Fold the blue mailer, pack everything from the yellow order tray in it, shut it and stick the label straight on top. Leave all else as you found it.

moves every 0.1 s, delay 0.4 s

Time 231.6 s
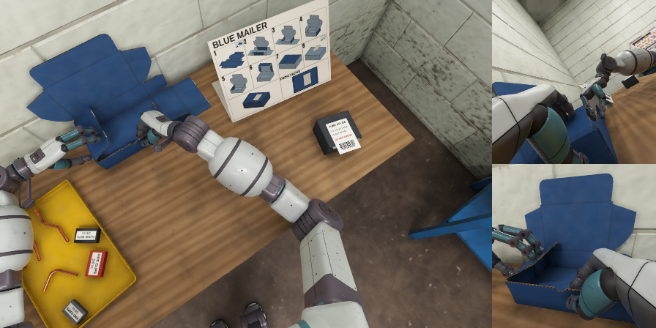C571 R414729351444581484453485587000t523548652i531564654m506566654e551719278 L375721340555571543443570457079t521490653i530393654m506389654e356704201

Ri501480491 L503505504493502508500t500492499m500506500
L504504504494501508500t501499500i500501500m500503501
L504506503494501509500t500501500
Rt503527488i504482492 L503508503494501509500t500503501i500498501m500502501
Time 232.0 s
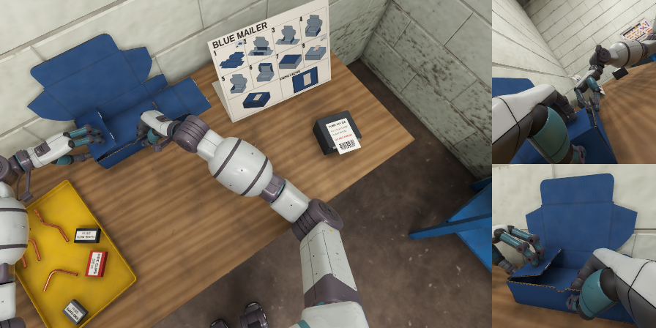C571 R414729351444581484453485587000t523548652i528564654m506566654e551719278 L376723341547581534434558453054t521476653i530405654m506398654e353698205

L503509503494501508500t500505501m500503500
Ri502480491 L502508502494501509500t500502500m500501500
Ri498478489 L501507501494501509500t500498500i500502500
Rt500527489i495477489 L500506500494500509500t500493499i500504499m500501500
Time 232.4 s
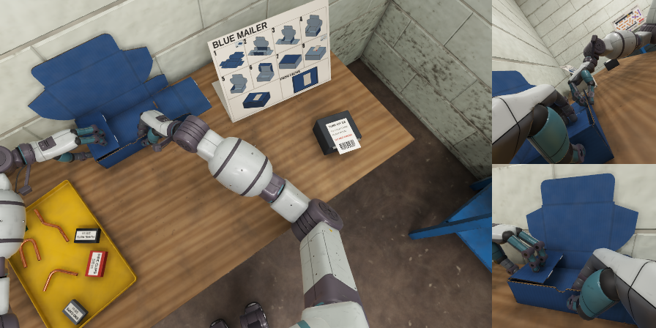C571 R414729351444581484453485587000t521548652i525565654m506566654e551719278 L376725342537590526426545449050t521475652i530407654m506401654e351693208

L500506500494500509500
L499506501494500509500i500504500m500502500
L499505501494500509500t500497500
L499505500494500509500i500504500e496488508
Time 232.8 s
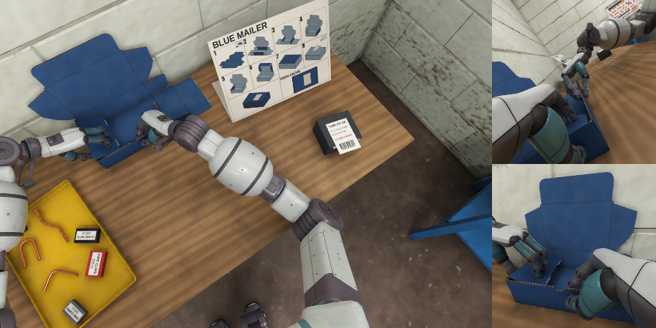C571 R414729352444581484453485587000t524548652i532565655m506566654e551719278 L377728342525595517421531447052t521476653i530406655m506403654e350689211

L499504500496500506500t500498500m500502500
Lt500498500i500503500m500502500
Lt500498500i500503500m500502500
Lt500498500i500503500m500502500
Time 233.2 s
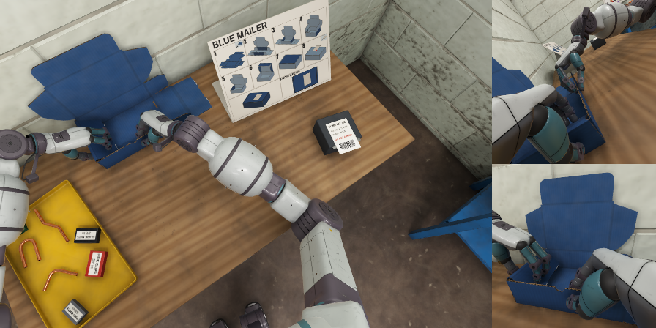C571 R414729352444581484453485587000t523549652i531565655m506567654e551719278 L376730341512599509418515445044t521471652i530409654m506405654e349685214

Lt500498500i500504500m500502500
Lt500498500
L499503501499500502500t500498500m500502500
L499506501498500503500t500497500i500504500
